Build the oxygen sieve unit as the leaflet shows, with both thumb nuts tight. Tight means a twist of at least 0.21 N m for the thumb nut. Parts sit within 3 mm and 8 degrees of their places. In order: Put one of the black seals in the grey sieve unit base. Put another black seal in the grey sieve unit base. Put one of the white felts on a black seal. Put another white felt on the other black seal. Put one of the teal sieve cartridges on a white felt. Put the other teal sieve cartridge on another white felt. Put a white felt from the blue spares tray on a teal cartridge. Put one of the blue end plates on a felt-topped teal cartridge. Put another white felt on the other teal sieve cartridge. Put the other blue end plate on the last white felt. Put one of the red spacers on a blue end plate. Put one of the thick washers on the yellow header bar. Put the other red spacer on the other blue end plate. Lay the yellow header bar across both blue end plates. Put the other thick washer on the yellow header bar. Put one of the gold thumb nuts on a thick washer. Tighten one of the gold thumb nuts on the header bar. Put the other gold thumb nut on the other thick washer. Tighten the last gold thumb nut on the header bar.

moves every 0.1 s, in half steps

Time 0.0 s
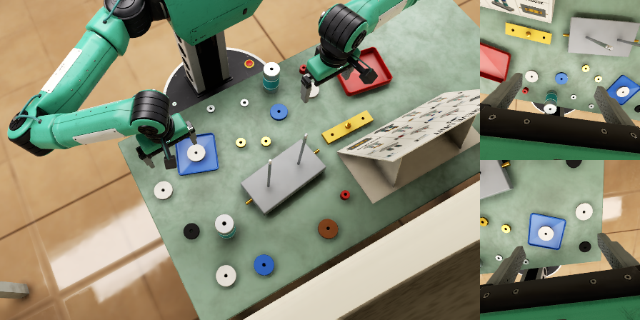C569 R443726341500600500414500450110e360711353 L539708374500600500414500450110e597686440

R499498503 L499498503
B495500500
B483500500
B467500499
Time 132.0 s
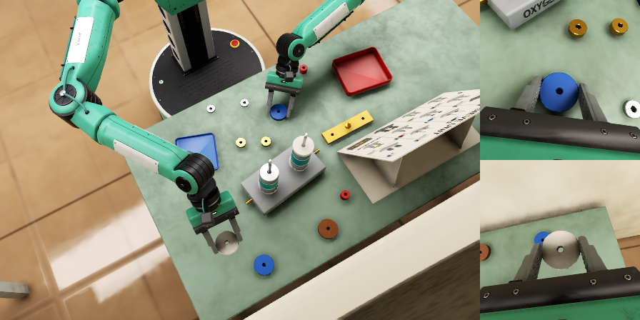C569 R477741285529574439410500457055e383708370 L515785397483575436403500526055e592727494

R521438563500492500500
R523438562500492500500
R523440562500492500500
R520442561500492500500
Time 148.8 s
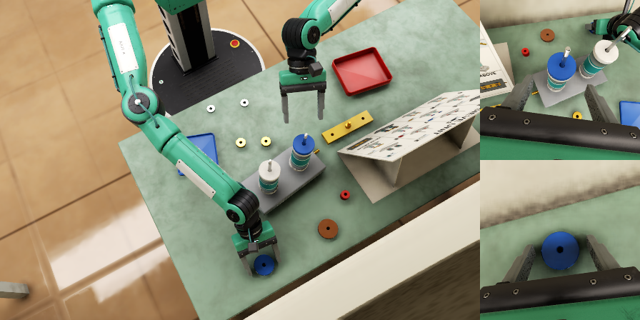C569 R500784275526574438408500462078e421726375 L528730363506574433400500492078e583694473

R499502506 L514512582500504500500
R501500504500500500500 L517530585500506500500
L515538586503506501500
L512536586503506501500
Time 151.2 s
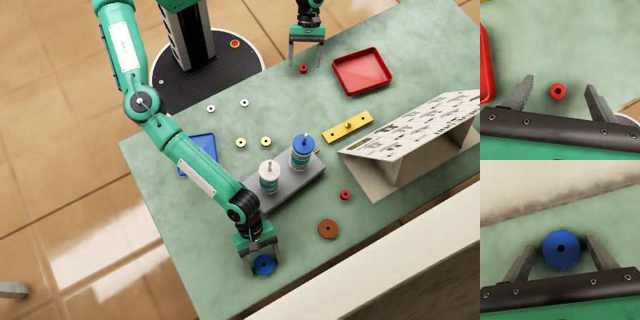C569 R501784276525574438408500462078e422726376 L538778437495574433400500508078e601717542

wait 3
R497498502
hold
hold
R497498502500500500460 L498502501500500500468
R497498502500500500460 L498506501
R497496502500500500460 L500512500
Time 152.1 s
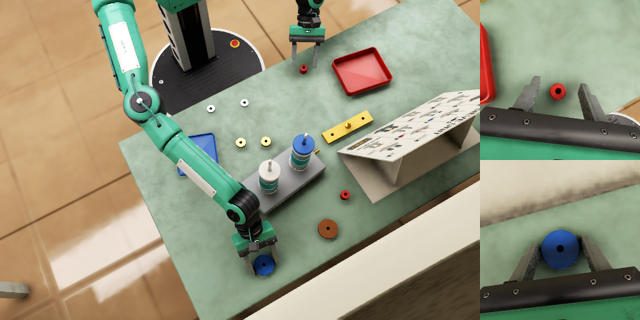C569 R500785276525574438408500462056e422726376 L538778437495574433400500508047e601717542

R498496504500500500460 L501514497
R498496504500500500490 L499516498
R497498502500500500490 L498514501500502500500
R497498502500500500490 L498514501
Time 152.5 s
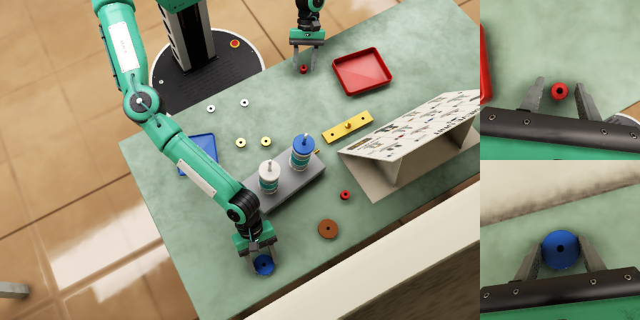C569 R500785276525574438408500462056e422726376 L539782437494574433400500508046e601719542

L500512500
L497508499
L497504499
hold
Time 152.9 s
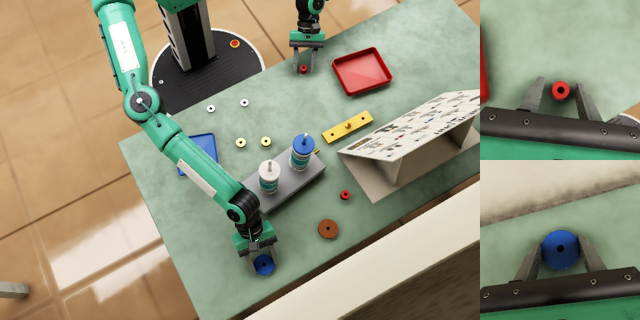C569 R500785276525574438408500462056e422726376 L539784437494574433400500509046e601720541

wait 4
L497498502
hold
hold
L497498499
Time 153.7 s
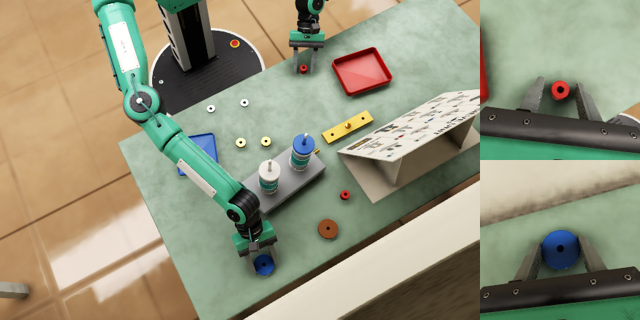C569 R500785276525574438408500462056e422726376 L539784437494574433400500509046e601720541

hold
R497496502e503508501 L498498501500500500460
R497488502 L498498501500500500460
R495476503 L498498501500500500460
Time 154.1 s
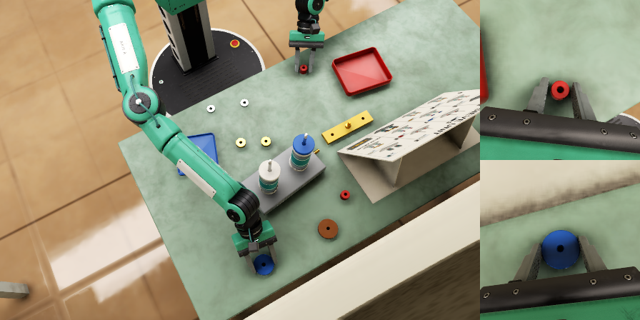C569 R500785276525574438408500462056e421727375 L539784437494574433400500509035e601721541

R492460506 L498496501500500500475
R488450508
R490434510
R492422513
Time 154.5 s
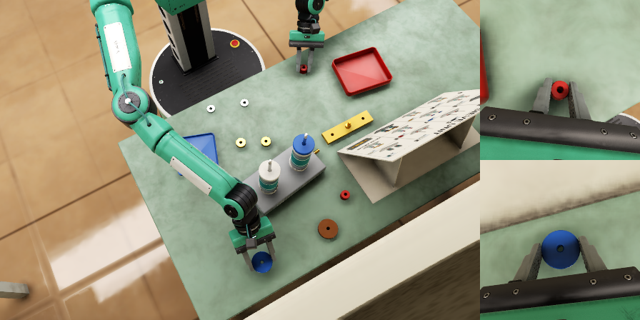C569 R499776277525574438408500462056e415722373 L539784437494574433400500509025e601721542

R487420516
R482422520
R482426524500498500500
R484426530500496500500
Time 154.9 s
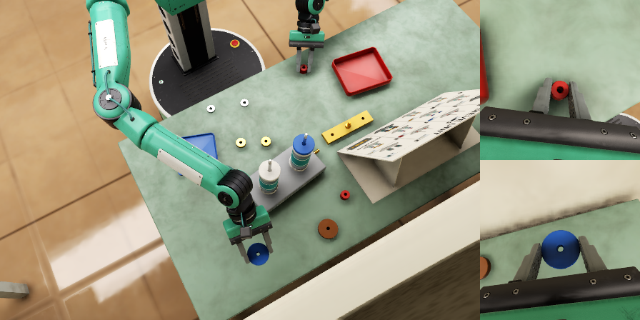C569 R496758281525574438408499462056e407714370 L539784437494574433400500509025e601721542

R481428537500494500500
R480430542502494499500
R481430544502494499500
R485430546500494500500
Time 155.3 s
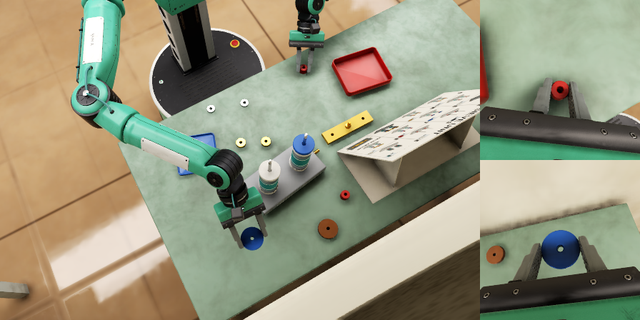C569 R493743289528574439409500458056e396708369 L538784437494574434400500509025e601721542

R488432549500494500500
R488434554500494500500
R483432553500494500500
R481432551502494499500
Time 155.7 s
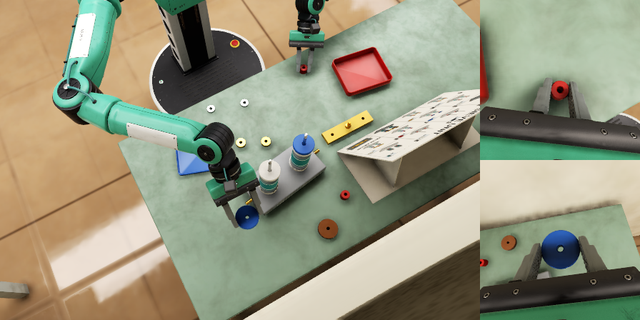C569 R490729300531574440411499454056e388702369 L539784437494574434400500509025e601721542

R489436551502494499500
R498442550500494500500
R509454552500494500500
R517464554500492500500
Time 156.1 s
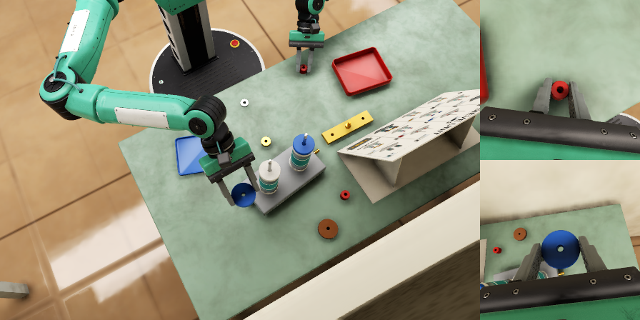C569 R489717310534574442413500450056e384697370 L539784437494574434400500509025e601721541

R528476559500492500500
R535486563500492500500
R544494565500492500500
R547498562500492500500
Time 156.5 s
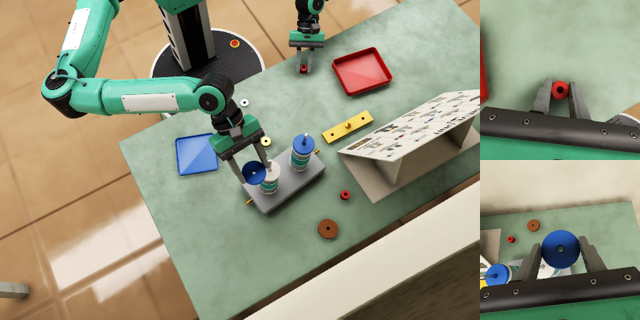C569 R497714323537574444416500445056e387695370 L539784437494574434400500509025e601721541

R543500553502492499500
R535502541502494499500
R523510528500496500500
R514518517
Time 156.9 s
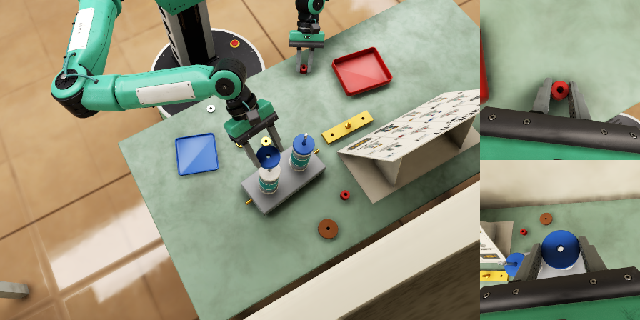C569 R504715331539574446419500442056e392695370 L539784437494574434400500509025e601721541

R504516509500498500500
R498512504
R496510501
R497510499
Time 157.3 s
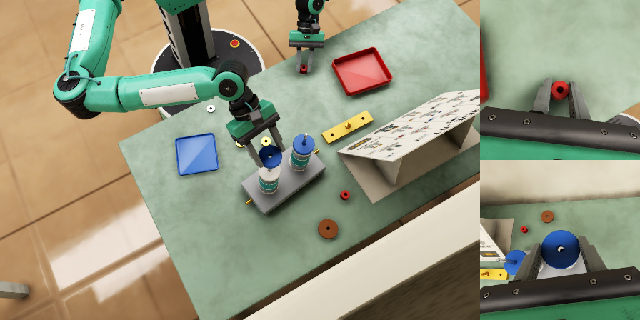C569 R505719333540574446419500441056e392696370 L539784437494574434400500509025e601721541

R498506501
R498504501
R498504501
R498504501
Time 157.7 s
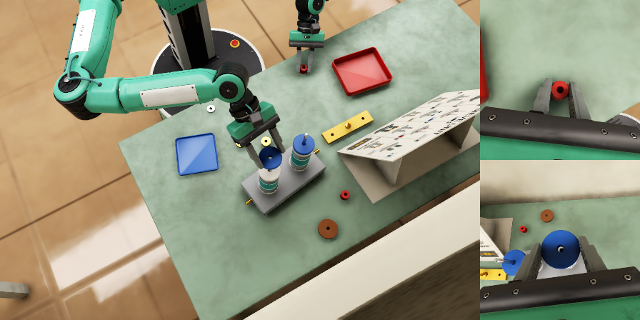C569 R506720333540574446419500441056e392697370 L539784437494574434400500509025e601721541

hold
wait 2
R497498502
R498502501
R497504499
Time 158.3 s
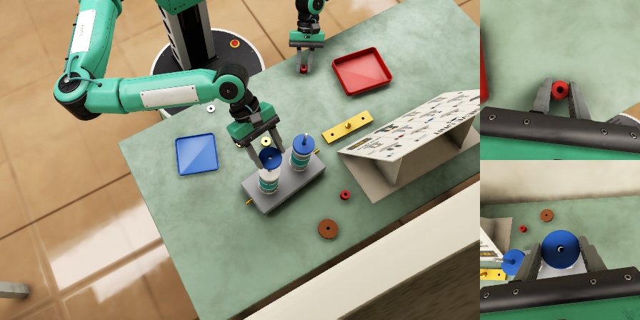C569 R506721333540574446419500441056e392697370 L539784437494574434400500509025e601721541

R498504501
R498504501
R498504501
R498506501
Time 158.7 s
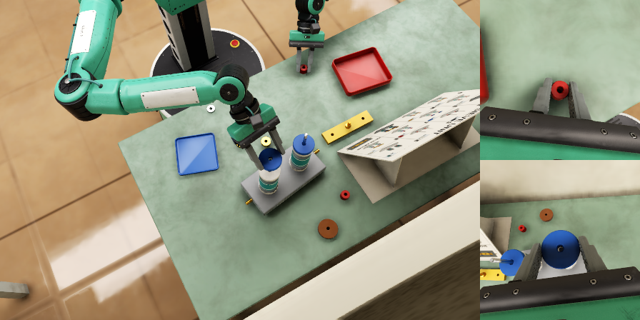C569 R506722333540574446419500441056e392698370 L539784437494574434400500509025e601721541

R498506501
R498504501
R497504502
R497504502
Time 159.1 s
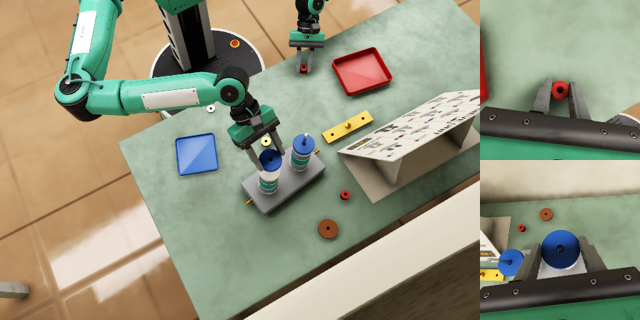C569 R506724333540574446419500441056e392699369 L539784437494574434400500509025e601721541

R498504501
R498504501
R498506501
hold
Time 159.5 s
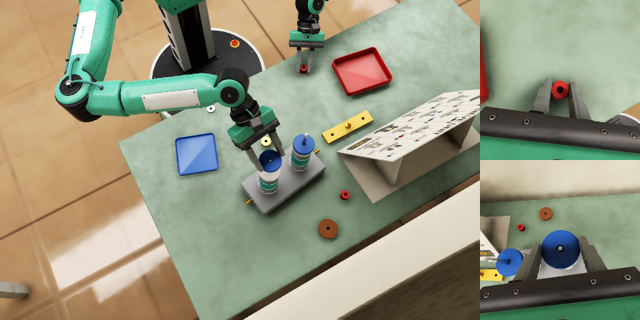C569 R506725333540574446419500441056e392699369 L539784437494574434400500509025e601721541

hold
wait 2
R498500501
R498506501
R497512502
